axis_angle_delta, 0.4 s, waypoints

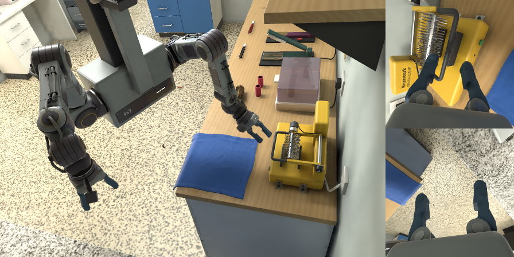R 376 -346 427, 0 0 -100, 0 -100 0, 72. L 422 261 171, 74 15 -65, -58 -33 -74, 36. Base. Camera 949 -380 1044, -62 39 -68, 66 73 -18

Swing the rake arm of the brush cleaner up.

left position: 3.6 0.6 -2.7; rotation: -0.10 -0.82 -0.56 0.2
base: 0.0 0.0 0.0
